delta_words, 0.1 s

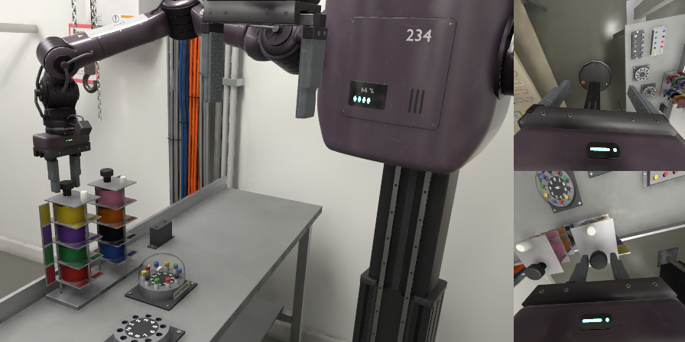R -416 344 955, 0 100 0, -53 0 -85, 40. L 3 61 465, 1 100 0, -80 0 61, 110. Base. Camera 1424, 2 29 96, 100 -6 0

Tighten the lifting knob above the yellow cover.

R right 2 up 1 away 1 ccw 23 L right 2 tipaway 0 B500500500
